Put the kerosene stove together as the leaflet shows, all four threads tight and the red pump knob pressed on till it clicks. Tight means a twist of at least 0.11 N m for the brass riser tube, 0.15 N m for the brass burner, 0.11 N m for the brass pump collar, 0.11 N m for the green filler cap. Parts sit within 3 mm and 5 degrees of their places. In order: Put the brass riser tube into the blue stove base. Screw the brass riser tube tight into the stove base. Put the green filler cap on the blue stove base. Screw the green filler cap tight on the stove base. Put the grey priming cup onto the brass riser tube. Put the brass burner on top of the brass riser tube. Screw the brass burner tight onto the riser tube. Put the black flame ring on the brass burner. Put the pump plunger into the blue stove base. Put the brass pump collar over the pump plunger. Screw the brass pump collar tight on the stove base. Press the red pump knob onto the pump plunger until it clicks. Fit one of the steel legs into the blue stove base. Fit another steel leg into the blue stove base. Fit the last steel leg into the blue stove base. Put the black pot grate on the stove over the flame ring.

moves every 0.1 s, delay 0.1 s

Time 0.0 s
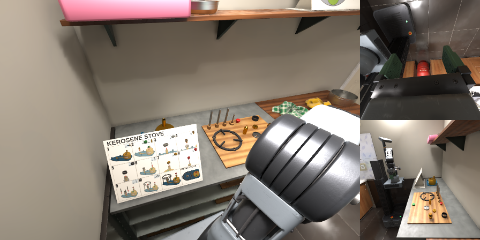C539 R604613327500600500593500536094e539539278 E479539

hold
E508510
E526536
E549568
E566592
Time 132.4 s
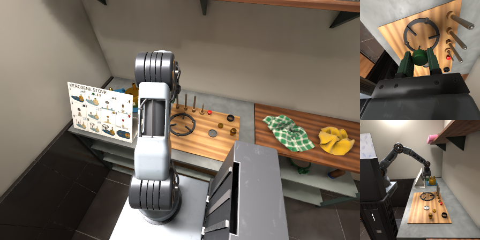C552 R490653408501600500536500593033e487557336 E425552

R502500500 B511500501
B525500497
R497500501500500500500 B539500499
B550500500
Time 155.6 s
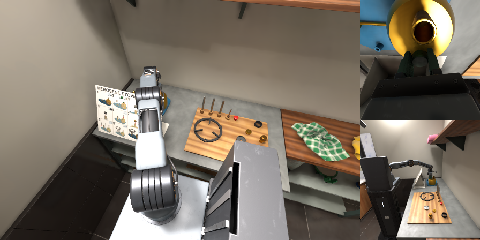C552 R460678437500600500598500480033e472603357 E425552

R500500500500533500500
R500500500500533500500
R500500500500533500500
R500500500500533500500
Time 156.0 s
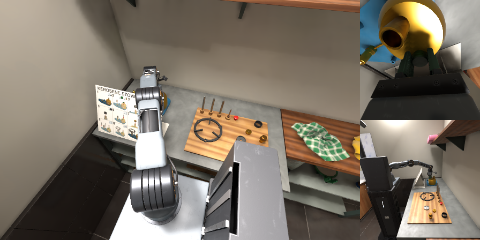C552 R461678437500600500576500435033e472603357 E425552

R500501500500534500500
R500501500500533500500
R500501500500533500500
R500501499500534500500
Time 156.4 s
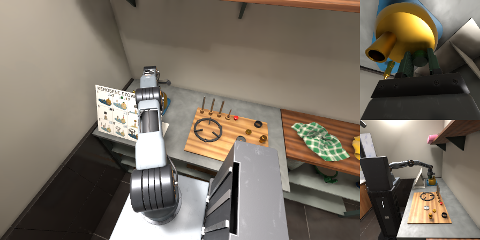C552 R461678437500600500535500406033e472603357 E425552

R501500499500534500500
R501500500500533500500
R500500500500533500500
R500501500500533500500
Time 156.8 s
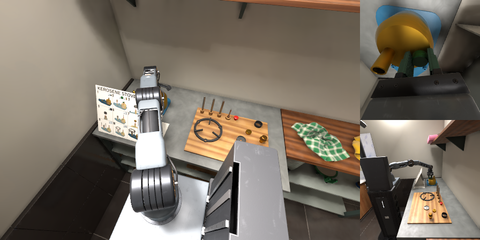C552 R461678436500600500485500401033e472603357 E425552

R500501500500533500500
R500501500500534500500
R501501499500534500500
R501501499500533499500
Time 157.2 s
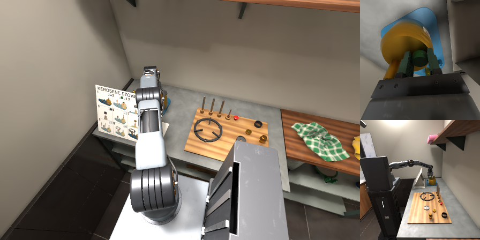C552 R460678436500600500438500421033e472603357 E425552

R501501499500533499500
R501501499500532500500
R500500499500527500500
R500500499500519499500
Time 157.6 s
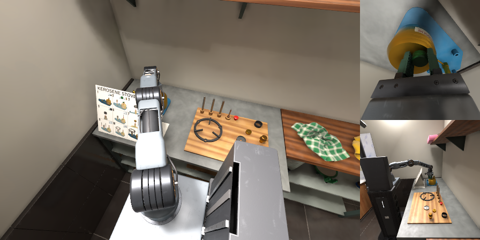C552 R460678436500600500409500458033e472602356 E425552

R500500499500510499500
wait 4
R500500499500499500515
R500500499500499500511
hold
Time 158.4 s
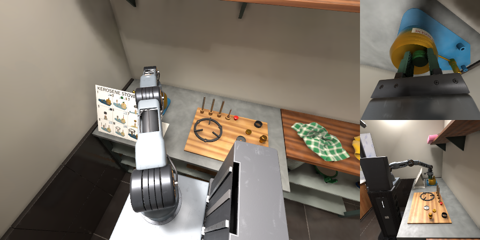C552 R460678436500600500406500466033e472602356 E425552

hold
hold
R500500500
R500500500500495500500
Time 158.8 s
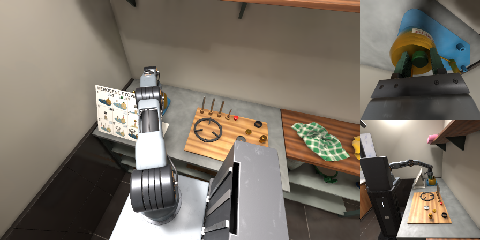C552 R460678436500600500406500466044e472602357 E425552

R501500500500485500500
R501499500500472500500
R500500500500461500500
R499500500500455500500
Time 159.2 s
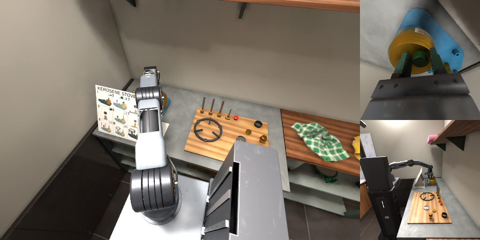C552 R461678436500600500421500438044e472602356 E425552

R499500500500453500500
R500499500500451500500
R500500499500452500500
R500500499500452500500
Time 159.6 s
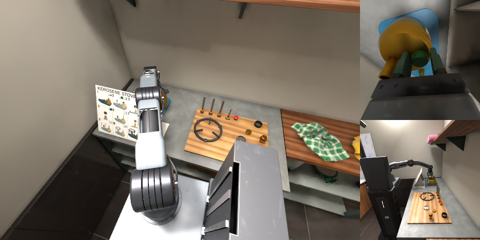C552 R461678436500600500481500402044e472602356 E425552

R500500500500452500500
R500500500500452500500
R500500500500451500500
R500500500500452500500
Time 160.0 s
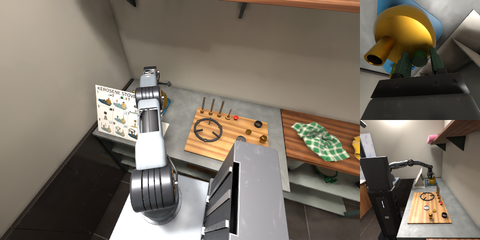C552 R461678436500600500552500415044e472602356 E425552

R500500500500452500500
R500500500500452500500
R500500501500452500500
R500500501500451500500
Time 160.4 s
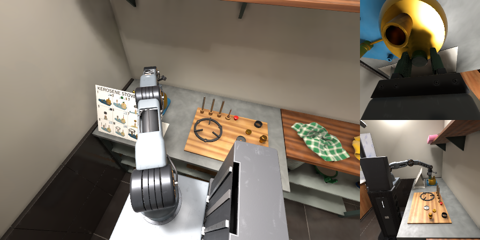C552 R461678436500600500596500471044e472602357 E425552

R500500500500452500500
R500499499500452500500
R500499499500452500500
R500500500500452499500
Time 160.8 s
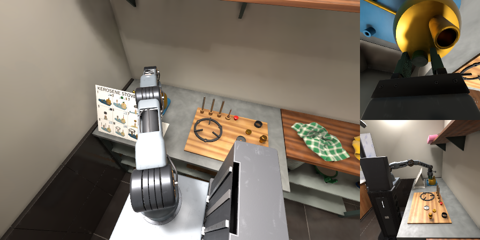C552 R460678436500600500590500543044e472602356 E425552

R500500500500452499500
R500500499500452500500
R501499500500452500500
R501499500500451500500
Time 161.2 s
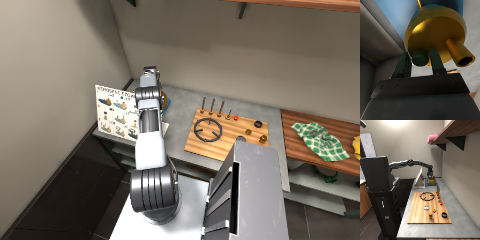C552 R460678436500600500539500592044e472601356 E425552

R500500500499452500500
R499500500500452500500
R500500500500452500500
R500499500500452500500
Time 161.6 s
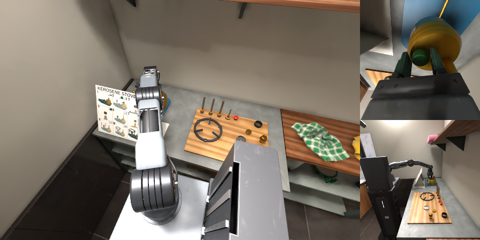C552 R460678436500600500467500594044e472602356 E425552

R500500500500452500500
R499500501500452500500
R499500500500452500500
R499500500500457500500
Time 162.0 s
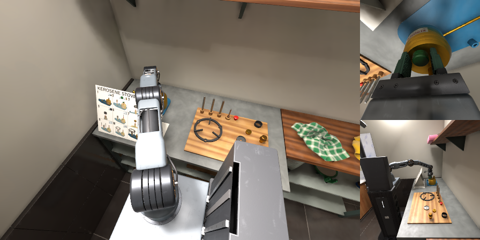C552 R460677436500600500412500548044e472602356 E425552

R500500500500467500500
R500500500500480500500
R500500500500491500500
hold
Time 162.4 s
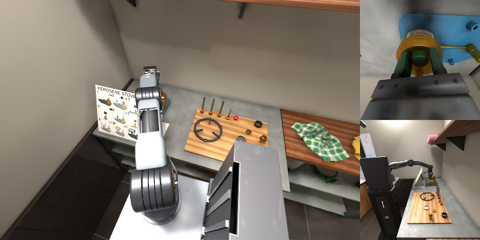C552 R460677436500600500400500507044e472602356 E425552

hold
R500500500500501500496
hold
hold
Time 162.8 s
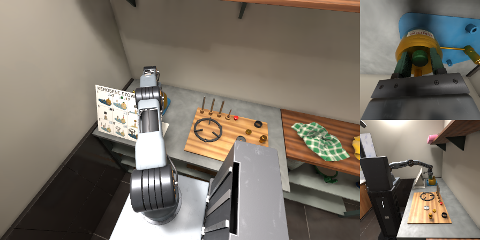C552 R460677436500600500400500507044e472602357 E425552

hold
hold
R500500500500500500496
hold
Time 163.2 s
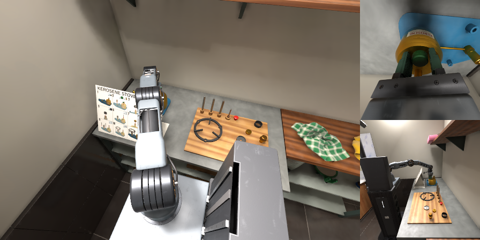C552 R460677436500600500400500507036e472602356 E425552

R500500500500500500496
hold
R500500500500500500496
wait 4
R501501500
hold
hold
hold
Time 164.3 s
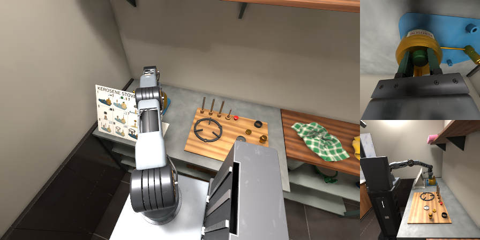C552 R460678436500600500400500507033e472602357 E425552

R500501500500508500500
R500502500500517500500
R500501499500526500500
R501501499500533500500
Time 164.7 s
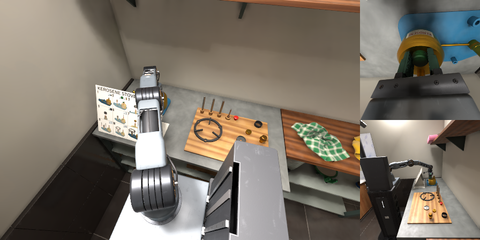C552 R460678436501600500405501530033e472602357 E425552

R501501500500536500500
R501501500500537500500
R501501500500537500500
R501502500500537500500
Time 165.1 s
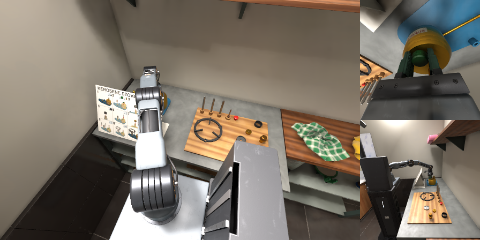C552 R460678436500600500434501575033e472603357 E425552

R501502500500537500500
R501502500500537500500
R501502500500537500500
R500502500500537500500
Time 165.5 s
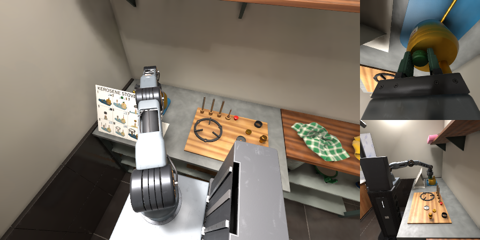C552 R460678437500600499483501599033e472603357 E425552

R500501500500537500500
R500501500500537500500
R500501500500537500500
R500501500500536499500
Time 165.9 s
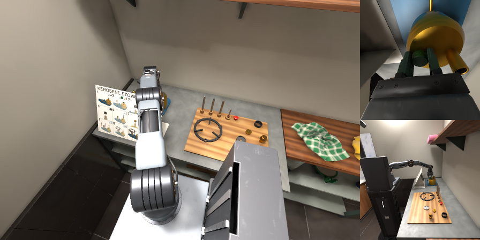C552 R460678437500600499538501592033e472603357 E425552

R500501500500536499500
R501501499501537500500
R501501499501537500500
R500501499500537500500
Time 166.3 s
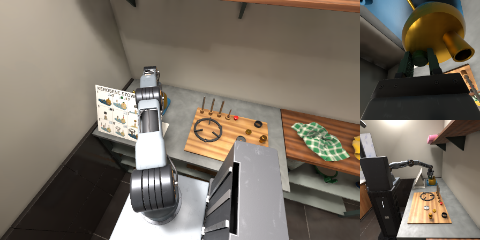C552 R460678437500600500581500559033e472602356 E425552

R500501499499537500500
R500501499499536500500
R500501499500529500500
R500500499500520500500
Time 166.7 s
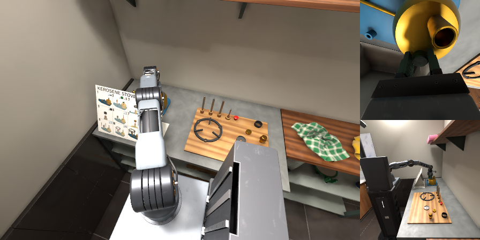C552 R460678437500600500599500511033e472602357 E425552

R500500499499511500500
hold
R500500499500500500500
hold
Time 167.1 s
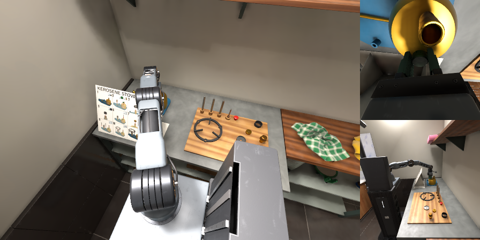C552 R460678437500600500600500501033e472603356 E425552

hold
R500501499
R500501499500500500500
R500501499500506500500
R500501499500513500500
R500502499500521500500
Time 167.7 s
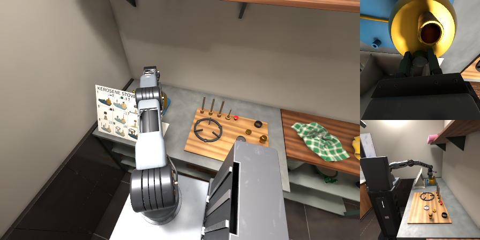C552 R460678437500600500600500494033e472602356 E425552

R500502499500527500500
R500502499499530500500
R500502499499531500500
R500502499500531500500
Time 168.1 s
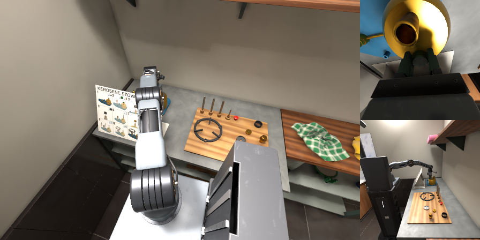C552 R461678437500600500589500455033e472603357 E425552

R500502499500531500500
R500502499500530500500
R500501499500531500500
R500501500500531500500
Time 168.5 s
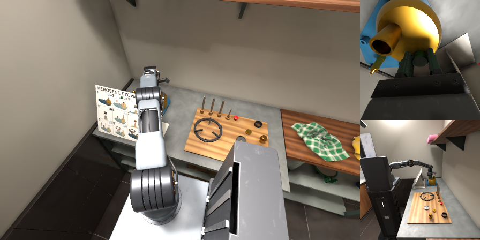C552 R461678437500600500560500420033e472602357 E425552

R500501500500531500500
R500501499500531500500
R500501499500531500500
R500501499500530500500
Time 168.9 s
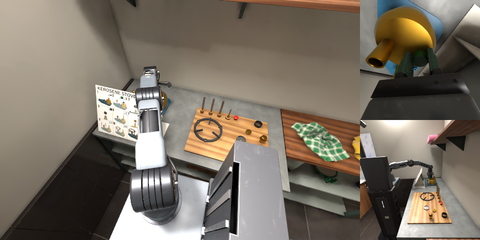C552 R461678436500600500516500401033e472602356 E425552

R500501499500530500500
R500502499500531500500
R500502499500531500500
R500502499500530500500
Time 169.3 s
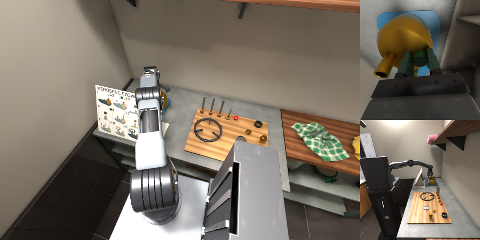C552 R461678436500600500470500405033e472603357 E425552

R500502499500530500500
R500502499500531500500
R501501499500531500500
R501501499500531500500
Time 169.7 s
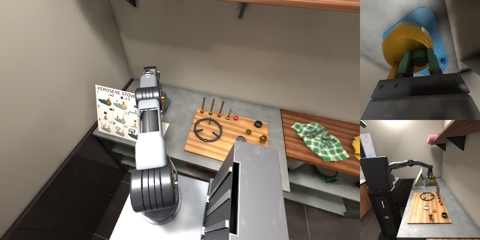C552 R460678436500600500430500428033e472602356 E425552

R501501499500530500500
R500501500500524500500
R500501500499517500500
R500501500500509500500
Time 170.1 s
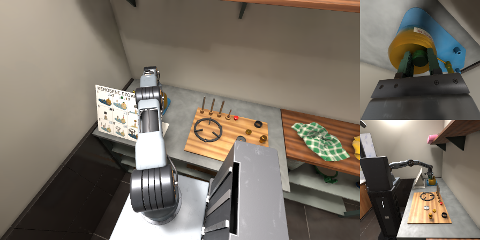C552 R460678436500600500408500461033e472603357 E425552

hold
hold
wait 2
R500501500500500500514
R500501500500500500511
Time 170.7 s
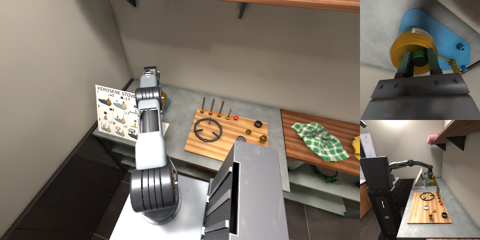C552 R460678436500600500406500466033e472603357 E425552

hold
hold
hold
hold
R500500500500494500500
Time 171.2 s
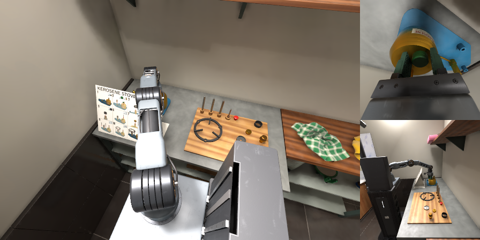C552 R460678436500600500406500466044e472603357 E425552

R500499500500485500500
R500499501500474500500
R500500501500463500500
R500501500500456500500
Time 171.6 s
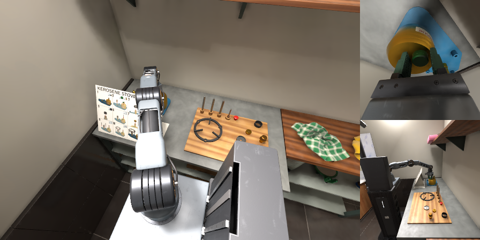C552 R460678437500600500425500433044e472603357 E425552

R500500499500455500500
R500500499500455500500
R500500500500454500500
R500500500500454500500
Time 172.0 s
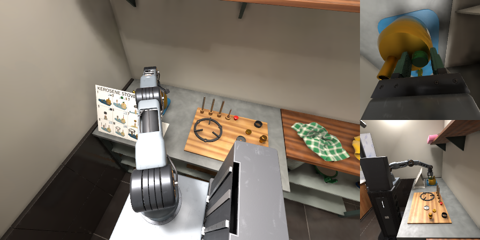C552 R461678436500600500485500401044e472603357 E425552

R500500500500454500500
R500500499500454500500
R500500499500454500500
R500500500500454500500
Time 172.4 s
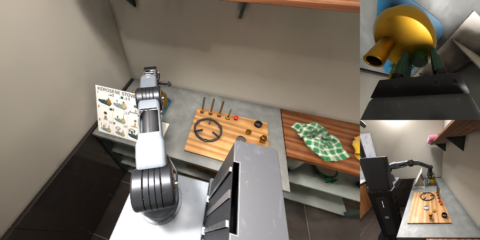C552 R461678436500600500553500415044e472602357 E425552

R500500500500455500500
R500500500500455500500
R500499500500454500500
R500500500500454500500
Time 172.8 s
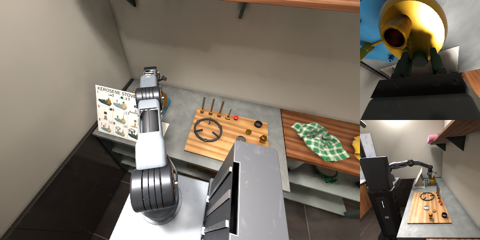C552 R461678437500600500595500468044e472602357 E425552

R500500500500454500500
R500500500500454500500
R500500500500454500500
R500500499500460499500
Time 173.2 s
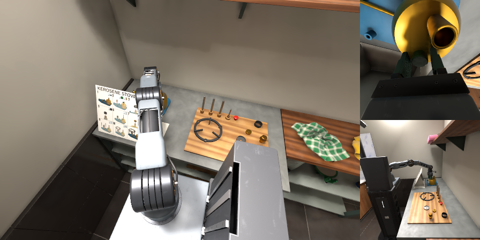C552 R460678437500600500593500537044e472603357 E425552

R500500500500469499500
R500499500500480500500
R500500500
hold
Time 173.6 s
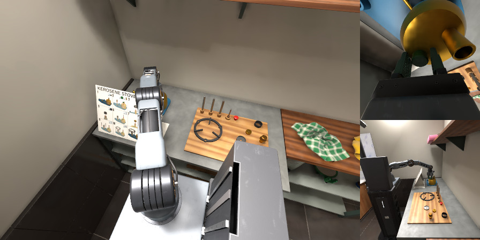C552 R460678437500600500577500564044e472602356 E425552

R500500500500500500500
R500500500
hold
R500500500500500500495
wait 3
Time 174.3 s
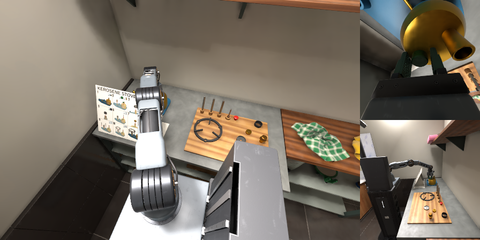C552 R460678437500600500576500564044e472603357 E425552

R500500500500500500495
R500500500500500500495
R500500500500500500495
R500500500500500500495
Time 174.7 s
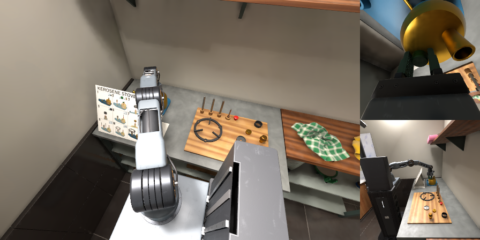C552 R460678437500600500576500564034e472603357 E425552

hold
R500500500500500500495
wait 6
R500500500500507500500
R500500500500515500500
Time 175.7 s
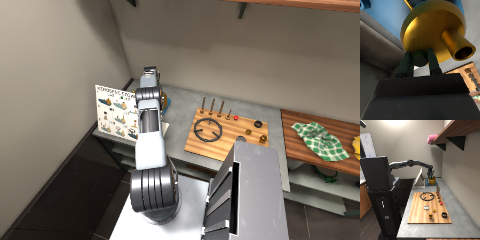C552 R460678437500600500579500561033e472603357 E425552

R500500500500523500500
R500500500500529500500
R500500500500532500500
R500500500500532500500
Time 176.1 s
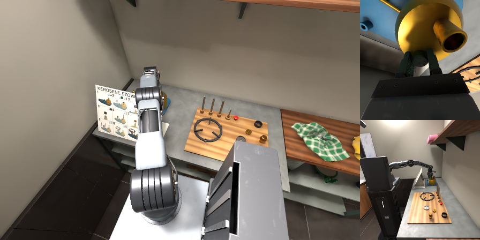C552 R460678437500600500597500525033e472603357 E425552

R500499500500532500500
R501499500500532500500
R501499500500532500500
R500500500500531500500
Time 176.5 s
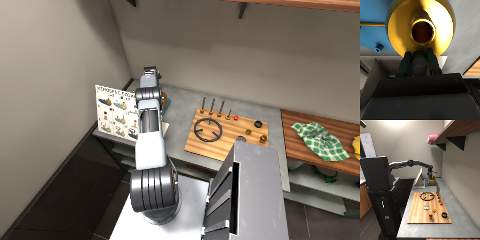C552 R461678436500600500597500476033e472603356 E425552

R501500499500525500500
R501500499500518500500
R501500499500512500500
R501500499500508500500
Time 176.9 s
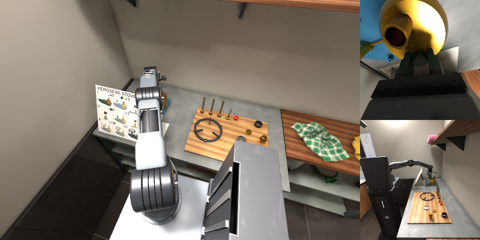C552 R461678436500600500586500450033e472602356 E425552

R501500499500508500500
R501500499500509500500
R501499499500510500500
R500499499500511500500
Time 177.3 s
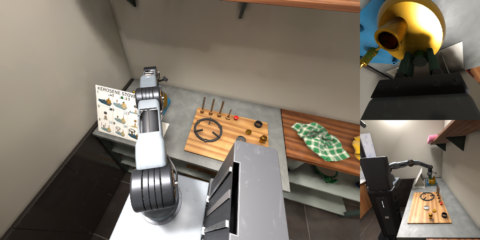C552 R461678436500600500579500439033e472602356 E425552

R501499500500511500500
R501499500500511500500
R501499500500511500500
R501500500500511500500
